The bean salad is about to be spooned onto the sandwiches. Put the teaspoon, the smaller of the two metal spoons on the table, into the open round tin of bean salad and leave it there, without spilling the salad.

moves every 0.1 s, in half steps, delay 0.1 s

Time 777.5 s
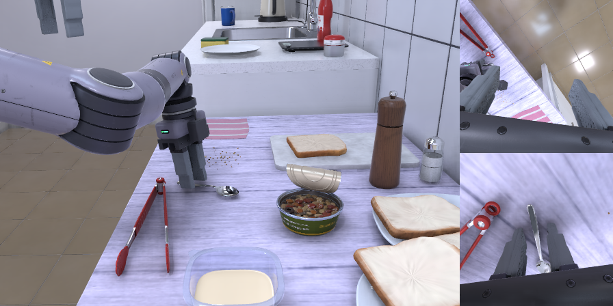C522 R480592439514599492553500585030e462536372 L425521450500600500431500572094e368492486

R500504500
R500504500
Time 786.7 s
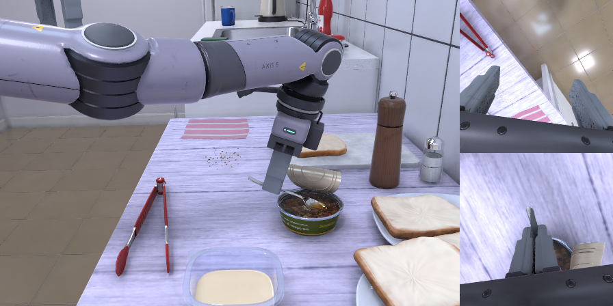C522 R514580406473596506524500597007e467523365 L425521450500600500431500572094e368492486

hold
hold
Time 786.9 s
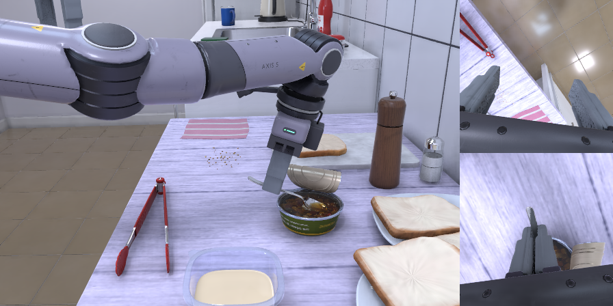C522 R514580406473596506524500597007e467523365 L425521450500600500431500572094e368492486

R500502500
R500504500502500501500
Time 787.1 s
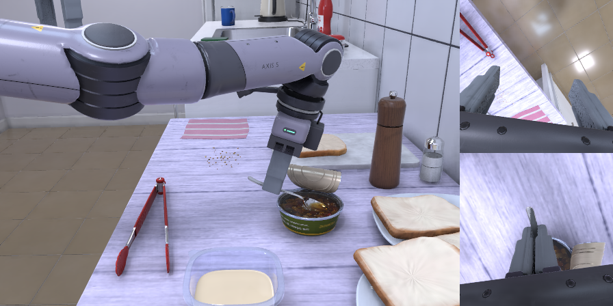C522 R514580406473596506524500597007e467523365 L425521450500600500431500572094e368492486

R500506500501500502500
R502508501
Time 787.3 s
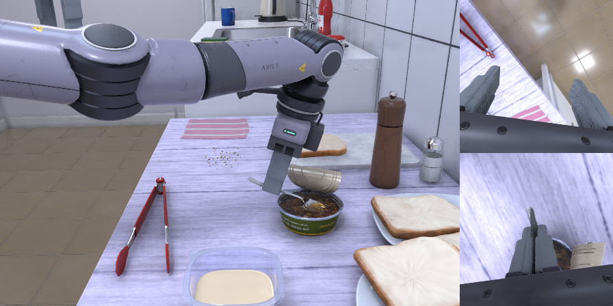C522 R514580406473596507524500597007e467524365 L425521450500600500431500572094e368492486

R501508502
R502506501501500502500
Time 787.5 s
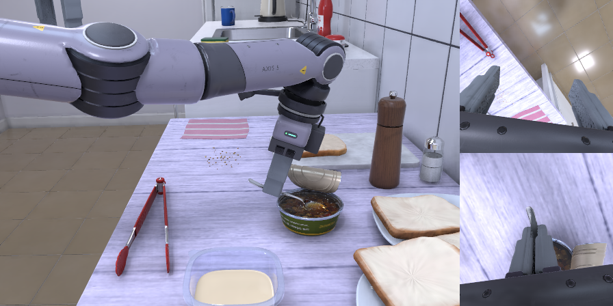C522 R515581406472596507525500597007e467523367 L425521450500600500431500572094e368492486

R501506498
R500506500
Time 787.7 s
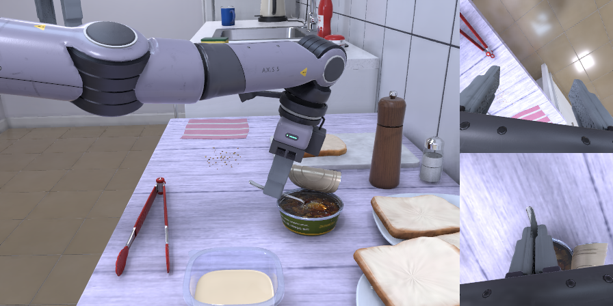C522 R515581406471595508525500597007e467523368 L425521450500600500431500572094e368492486

R500506500
R500504500499500502500
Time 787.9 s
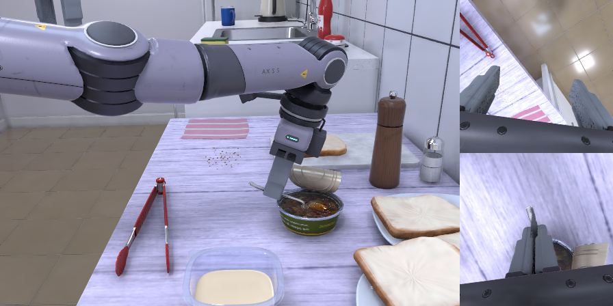C522 R515582406471595508525500597007e467523369 L425521450500600500431500572094e368492486

R500504500
R500504500
